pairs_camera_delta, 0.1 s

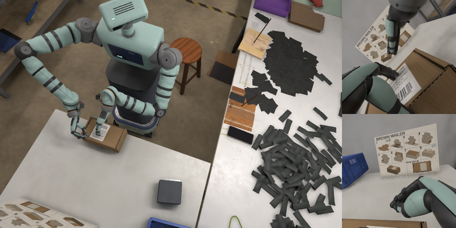R -442 115 1130, 66 64 39, -50 76 -41, 0, tips 11 42 102, 18 39 104, 2 42 104. L -386 73 1210, -17 62 77, 27 -72 64, 81, tips 12 11 103, 18 -90 104, 3 -91 105. Base. Camera 1992, 10 -41 -91

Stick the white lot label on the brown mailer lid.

R: position x=-29 y=-24 z=-16 rotation rx=+0.2 ry=+0.0 rz=-0.1 grip=+4 thumb thumb_x=+2 thumb_y=-10 thumb_z=+3 index index_x=+0 index_y=+7 index_z=+2 middle middle_x=+1 middle_y=+5 middle_z=+2 | L: position x=+0 y=+1 z=+3 rotation rx=+0.7 ry=+0.3 rz=+0.1 thumb thumb_x=+0 thumb_y=+0 thumb_z=+0 index index_x=+0 index_y=+0 index_z=+0 middle middle_x=+1 middle_y=+2 middle_z=+1 | base forward=+0 left=+0 turn_left=+0.0
